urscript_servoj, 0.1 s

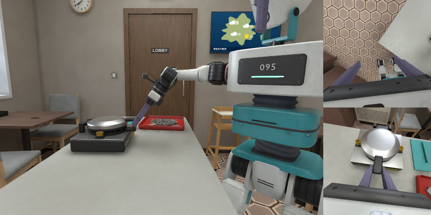R joints 99 93 -101 140 -127 89 -90, 383 -447 98, 42 -39 -82, -68 -73 0, 32. L joints 131 22 -97 63 -59 114 -134, 475 157 387, 0 0 -100, 0 -100 0, 128. Torso joints 336. Base. Camera 829 217 290, -67 -73 -15, -74 67 1
servoj([1.7222, 1.6209, -1.7632, 2.4384, -2.2195, 1.5519, -1.5622]) # right
rq_move(191) # right
servoj([2.2865, 0.3783, -1.6900, 1.0955, -1.0258, 1.9959, -2.3449]) # left
rq_move(0) # left
set_torso([0.336])
set_base([0.000, 0.000, 0.0000])

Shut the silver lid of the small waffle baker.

servoj([1.7147, 1.6254, -1.7678, 2.4300, -2.2268, 1.5333, -1.5718]) # right
rq_move(196) # right
servoj([2.2859, 0.3762, -1.6903, 1.0933, -1.0261, 1.9961, -2.3453]) # left
set_base([0.000, 0.000, -0.0001])
